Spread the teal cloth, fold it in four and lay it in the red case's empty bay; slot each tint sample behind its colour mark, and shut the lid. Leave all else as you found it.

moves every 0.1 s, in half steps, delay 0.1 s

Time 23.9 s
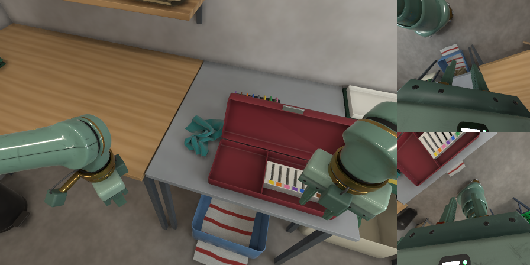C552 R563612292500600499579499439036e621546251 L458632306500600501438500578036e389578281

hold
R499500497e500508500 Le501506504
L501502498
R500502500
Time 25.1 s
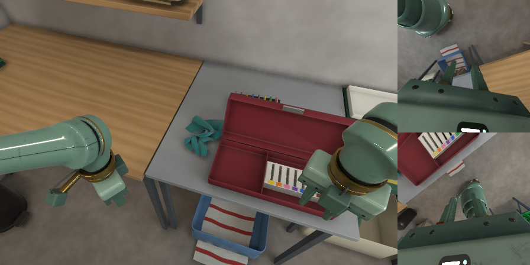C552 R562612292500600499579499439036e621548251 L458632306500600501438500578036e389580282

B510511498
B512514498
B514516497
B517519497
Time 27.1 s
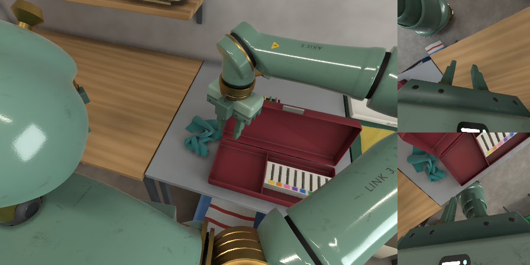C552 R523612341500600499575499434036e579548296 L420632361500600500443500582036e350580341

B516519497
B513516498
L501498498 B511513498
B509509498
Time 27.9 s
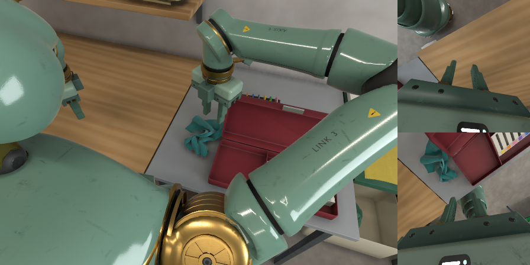C552 R515612352500600499574499433036e570548306 L412632374500600500444500583036e341580354

hold
hold
hold
R496512511496486505500 L530508506503504497500
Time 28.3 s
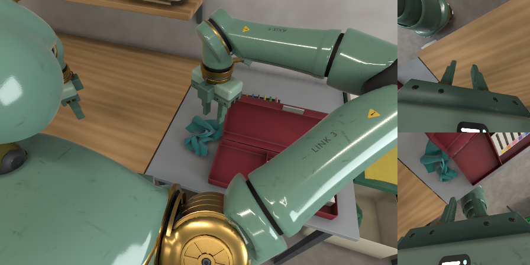C552 R515612351500600499574499433036e570548306 L412632373500600500444500583036e341580354

R493528527491468508500 L567520514504508493500
R493546544484452511500 L600532523506510489500
R492554554479438512500 L621538530509514486500
R493558559477430511500 L629538531510516484500
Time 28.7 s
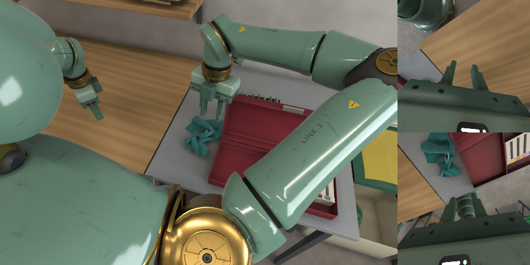C552 R514620359495599489590499456036e568551312 L428637377506600504449500586036e351583361

R497560560475424506500 L630538529508514482500
R500560563474418502500 L628538528508514482500
R505560567475414500500 L622536526508514484500
R517562569477412494500 L612532523508512484500
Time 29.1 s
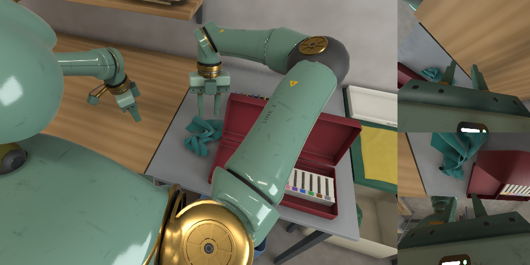C552 R513633372504595468599500514036e553558331 L456646384517598508459500591036e372592369

R528564573479412489500e392552565 L604530523508512484500
R535564577482412483500e404572552 L596526522507512485500
R539566579485412482500e420584538 L588524519506510487500
R539560572487420481500e437582523 L577522515504508489500
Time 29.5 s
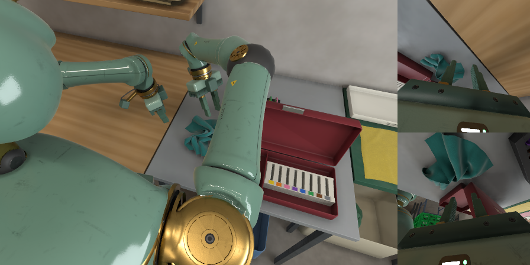C552 R519647389535587466569501573036e530569345 L478652389528596509468500595036e389600370

R531548563493434483500e456566512 L563518513504506489500
R522534548498452487500e473548506 L546512509505504491500
R515522530499468489500 L530508504504504495500
R509510518502482494500 L516502501
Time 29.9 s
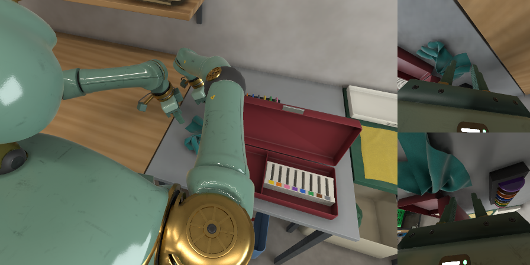C552 R525657401555581480532501595036e519585349 L490656392534594510472500596036e400605368

R503504505 L506500500
R501500503503498499500
hold
hold
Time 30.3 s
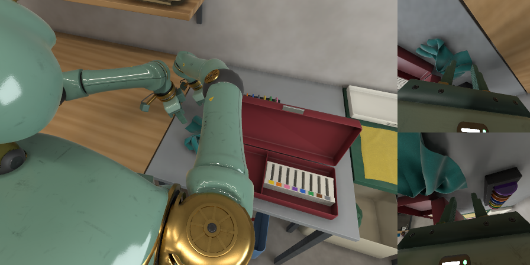C552 R526658402558580484526500596036e519586349 L492656392534593510472500596036e402606368

R499498497500500500500
R501500498500500500495 L500502500500500500494
R510514495 L506516502
R520528490 L514534503
R525536487500500500505 L518544502
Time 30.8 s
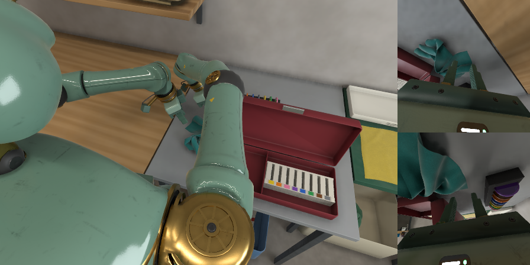C552 R528661401558580484526500596036e519587348 L493659393534593510473500596030e403606368

R527536488 L518544504
R525536487 L518544504
R525536487 L518542504
R522532491 L514536503
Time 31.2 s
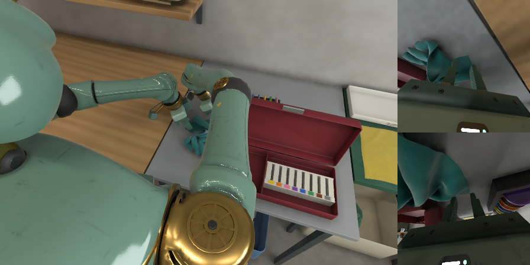C552 R533669399558580484526500596031e524591348 L497669394534594510473500596030e409611365

R517524493 L511528504
R508512494 L506516502
hold
hold
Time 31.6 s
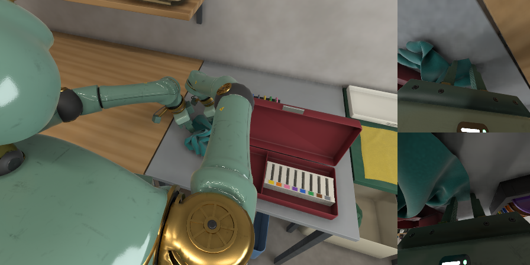C552 R536673397558580484526500596031e526594347 L499672394535593510472499596030e412614363

hold
R502500501
R503500503
hold
hold
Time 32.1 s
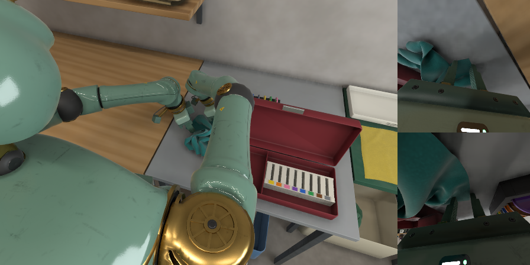C552 R537673398558580484526500596031e526594347 L499672394534593511472499596030e412614363

hold
R502504501
R501506503
hold
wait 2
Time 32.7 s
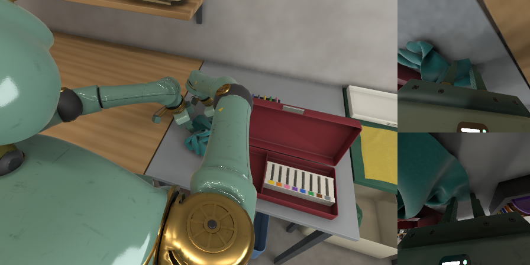C552 R537673398558580484526500596031e525595347 L499672394535593511472499596030e412614363

L501510498
L501506498
L501506498498500499500
hold
R501506498
hold
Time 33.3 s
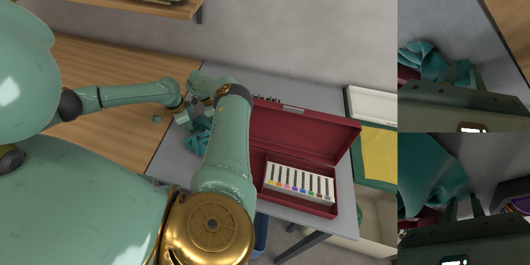C552 R537673398558580484526500596031e525595347 L499672394535593510472500596030e412614363

hold
R501506498499500502490 L500506500500500500490
R501506498499500502490 L500506500500500500490
R503506499500500500490 L501506498497500501490
R502506501500500500490 L499506497497500501490
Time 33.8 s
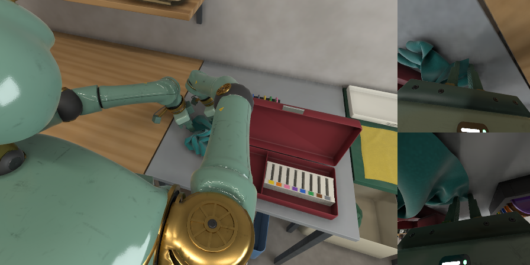C552 R537673398558580484526500596016e525594347 L499672395535593511472500596020e412614363

R501506498499500502492 L498506499500500500490
R501506498499500502495 L500506500500500500490
L501506498499500502494
L499506497499500502495
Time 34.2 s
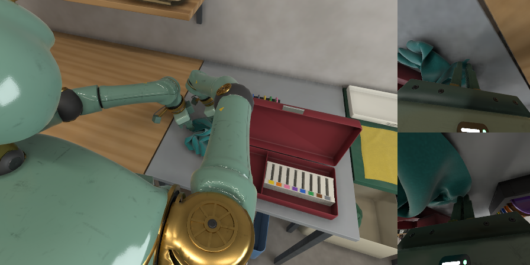C552 R537673398558580484526500596003e526594347 L499672395535593510472500596010e412614363

L499506497498500499495
L498506499498500499495
hold
hold
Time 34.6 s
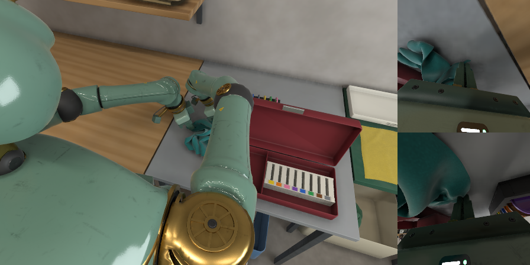C552 R537673398558580484526500596003e525594347 L499672394535593510472500596002e412614363

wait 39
R501502498 L500504500
R501500498 L500502500
hold
hold
R485482499 L478484497
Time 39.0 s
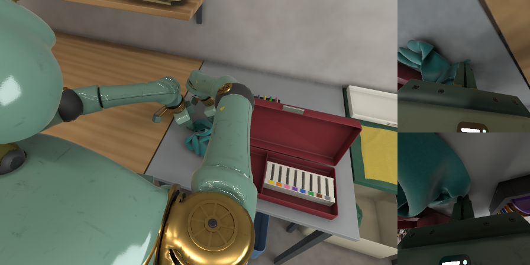C552 R537673398558580484526500596003e526594347 L499672395535593510472500596002e412614363

R469462498 L453464497
R452442499 L430442495
R442432497 L416430493500502500500
R441428493499500502500 L412424491499504502500
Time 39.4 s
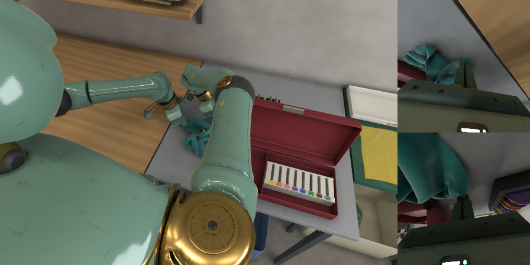C552 R531666398558580484526500597003e525588348 L490665394535593510472500596002e401611366

R442426489501498504500 L415424488498508506500
R451422477506494513500 L426422481498520512500
R457418464509490522500 L439418475499532516500
R465414452511484531500e591432461 L452412467501542522500
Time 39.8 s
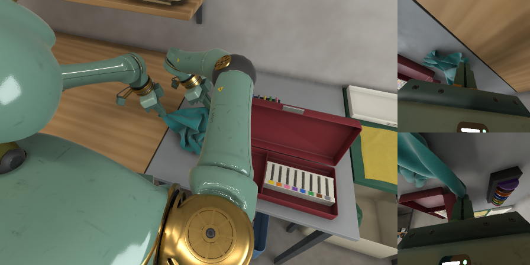C552 R518650396555583488524499597003e525574347 L472649392532594508479499598002e384602369

R468414445511482537500 L460412463504550527500
R470412439511482542500 L462410462507554528500
R469410437509482541500 L462410462510556527500
R466412432508482539500 L461414459513554525500
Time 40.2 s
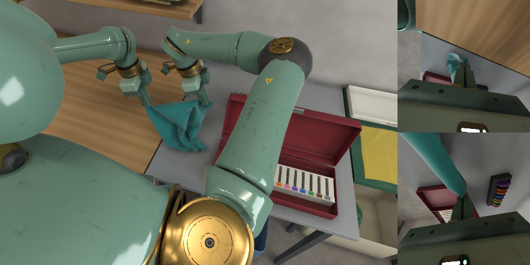C552 R510631384531595502511494599003e546561337 L463630384517599503515494599002e382586372

R465420429507482534500 L462422456514550522500
R467434421509486524500 L465434446515546518500
R468446413508488513500 L467444436514544513500
R467456404509490505500 L467454428515540507500
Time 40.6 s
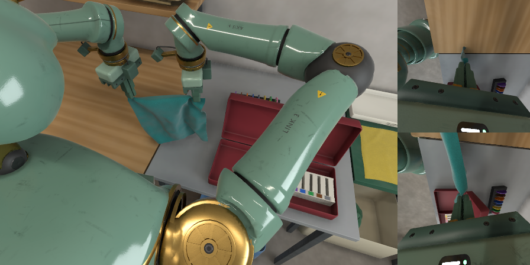C552 R503613369507599512500488599003e560557324 L455614374504599510551489585002e381571370

R468468401509492499500 L469464422513536504500
R473476406509494497500 L471472425511532504500
R478480421508494496500 L476478435510526501500
R484484442505496497500 L482484452508520501500e494482494
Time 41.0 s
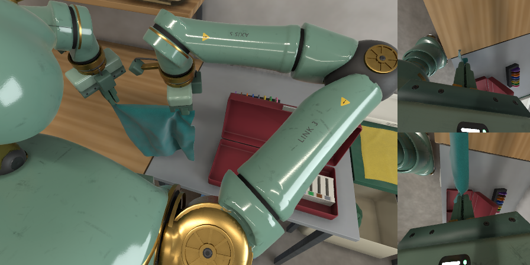C552 R496605348505598521494479598003e563552318 L449606358504598520573483566002e378562368

R488490462503498499500 L487488468504514501500e501494498
R492496480 L495494484e503498499
R496498492 L498498493500502500500e501496498
hold
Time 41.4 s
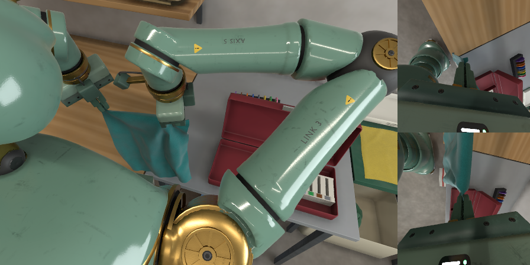C552 R493603339506597524491476597003e562548318 L447603351506597524580481557002e377559367

hold
R501500498 L498500499499500502500
hold
hold
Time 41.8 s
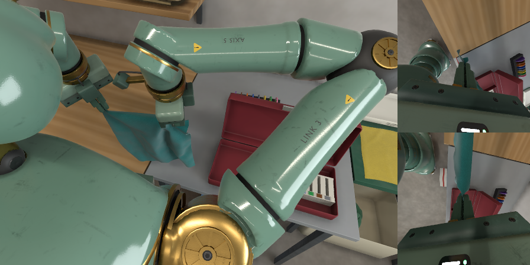C552 R493603339506597524491477597003e562548318 L446603351506597524580481557002e377559366

hold
R498498499 L499498497
R497498497
hold
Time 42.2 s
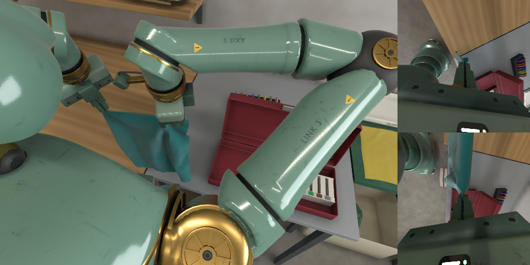C552 R493603339506597524491477597003e562548318 L446603351506597524580481557002e377559366

hold
hold
hold
hold
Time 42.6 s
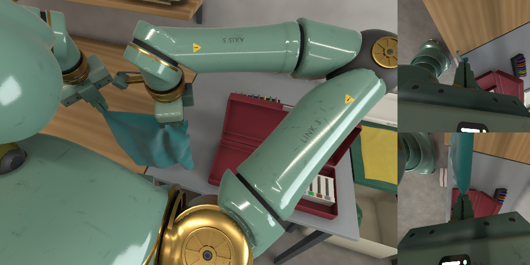C552 R493603339506597524491477597003e561548318 L446603351506597524580481557002e377559366

hold
hold
hold
R504522518496500501500 L503524516496500501500
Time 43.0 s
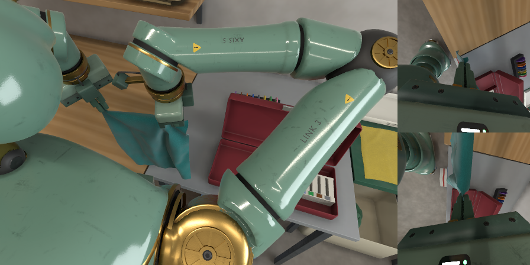C552 R493603339506597524491477597003e561548318 L446603351506597524580481557002e377559366

R510550539491500501500 L509550537493500502500
R514572558488498504500 L515572556489500502500
R517586567486500504500 L520584566486500504500
R518590572486500504500 L521592570486500504500e508604513
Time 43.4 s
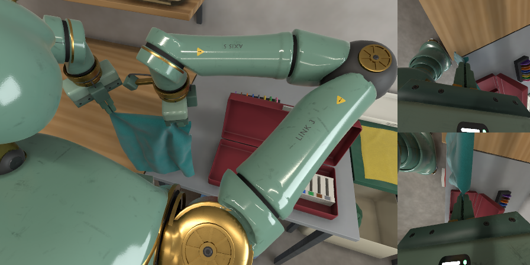C552 R495612346505598518491483598003e563555321 L448612358505598518580485558002e377569369

R519590574488500504500 L519592574489500502500
R521588577491500503500 L520588579491500501500
R521586581495500503500 L522586579494502500500
R521584583495500503500 L523586582496500501500
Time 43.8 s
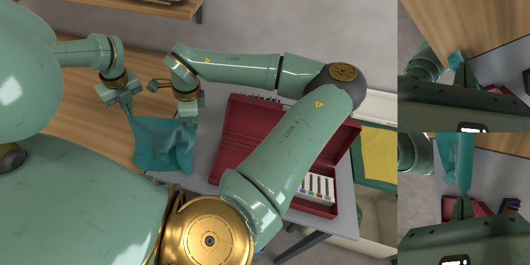C552 R499632363502600507492493599003e562567327 L453632375502600508580494559002e380590371

R521584583495498503500 L523586582496500501500
R522584584497498501500 L522584584
R521584583497500501500 L521582581498500499500
R521578577498500499500 L520574579498500499500
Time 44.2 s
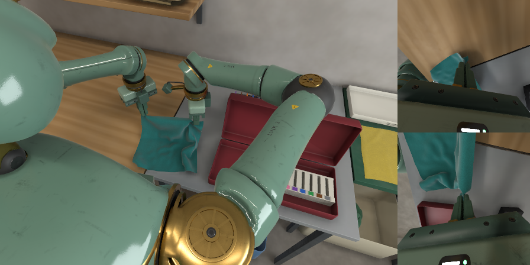C552 R504651381501600503491498600003e557579333 L457652393501600503581498559002e388605369

R522568571499500497500 L516566573498500499500
R525556563500500494500 L509554566
R524546553501500490500 L505542559
R522536541502500488500 L500528549
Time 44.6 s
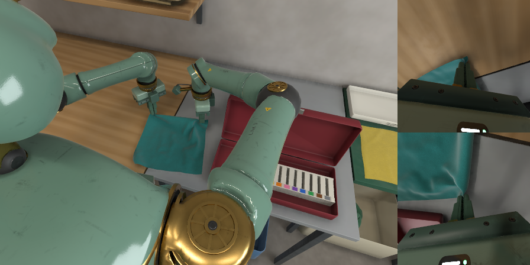C552 R509667396503600499492501600003e546588340 L460667409500600499581501559002e402611366

R519524532504500489500 L500518538
R511512516 L499508523
hold
hold
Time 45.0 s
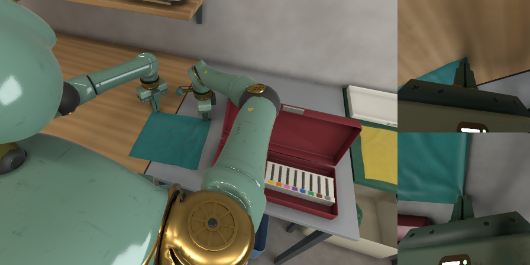C552 R512673403510600500491500600003e539592343 L461671416501600499581500559002e410610365

hold
R504498501501500498527 L495500503501500503528
hold
hold
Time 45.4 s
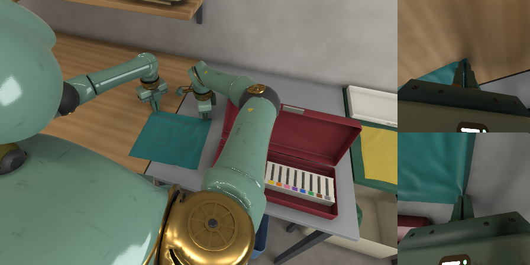C552 R513673403510599501491500600007e539592343 L460672417500600500581500559019e410610365

hold
hold
R500480500 L502478501
R501450504 L503450505
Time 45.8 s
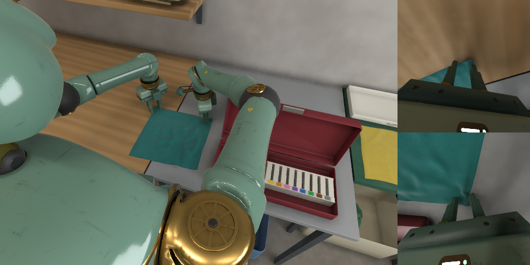C552 R513673403510599501491500600030e539592343 L460671417500600500581500559030e410610365

R496436482499506502500 L497436484501490498500
R487442445499512504500 L486440447500476500500
R479460411501516504500 L473458411499466502500
R473476385500520506500 L467476385497458501500
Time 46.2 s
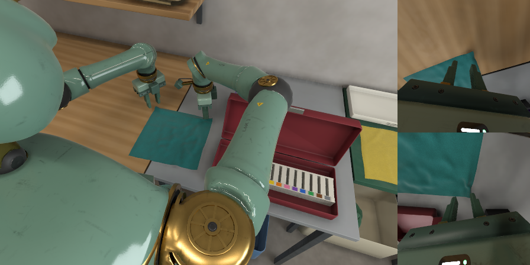C552 R512661399509600501496500600030e545584341 L460660412500600501575499566030e402608367

R470488371497524508500 L463488371497454501500
R468490369497524508500 L462490369497454501500
R470490376500522506500 L463490378496456501500
R474492390500520506500 L468490390495460503500
